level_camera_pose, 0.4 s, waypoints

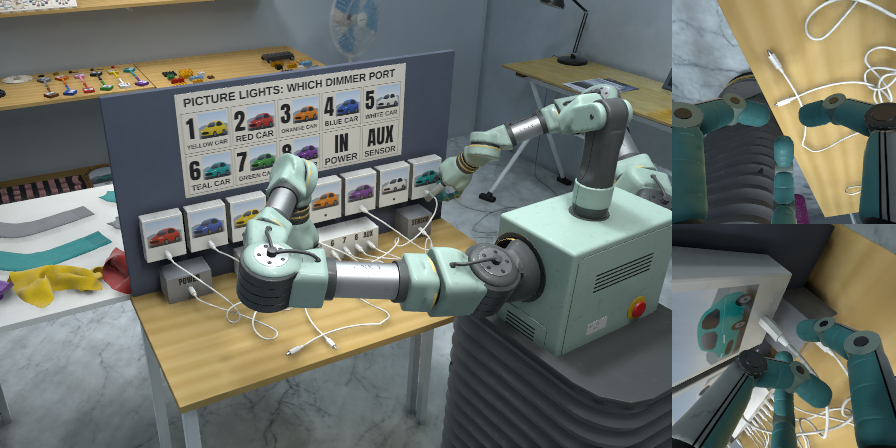R 273 794 1677, -42 77 47, 25 60 -76, 31, tips 0 29 101, 19 10 146, -19 11 147. L -81 755 1165, -1 100 0, -60 0 80, 28, tips 0 22 132, 19 -11 133, -18 -11 133. Base. Camera 924, 0 47 88, 100 0 0
R568699669458577547525560424031t500500500i500500500m500500500 L480689541499600500440500580028t500500500i500500500m500500500 B500500500

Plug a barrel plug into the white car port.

R570693667458577547525560424031t500500501 Li500500499
